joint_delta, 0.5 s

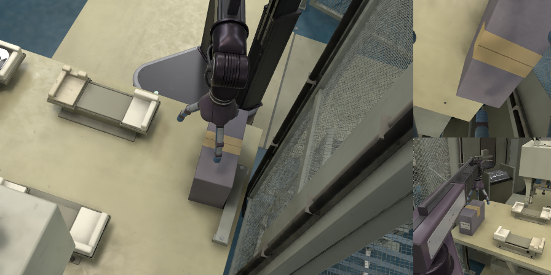R joints -60 124 150 0 -90 -72, 403 620 222, 0 -1 -100, -67 74 -1, 142, tips 0 -82 147, 71 41 147, -71 41 147. Torso joints 885. Camera 794 1042 1190, -33 -37 -87, -87 47 14

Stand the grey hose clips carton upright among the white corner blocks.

R456501501504502475500
